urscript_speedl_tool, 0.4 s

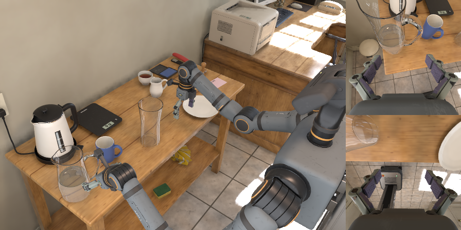R 102 927 1188, 0 100 0, 60 0 80, 106. L -213 903 765, -47 68 57, 72 -7 69, 106. Camera 1066, 3 62 78, 100 -6 0

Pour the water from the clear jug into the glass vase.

speedl(in_tool([0.000, -0.001, 0.000, 0.00, 0.00, 0.00]), a=5) # right
rq_move(0) # right
speedl(in_tool([0.014, -0.060, -0.004, -0.04, 0.64, 0.17]), a=5) # left
rq_move(0) # left
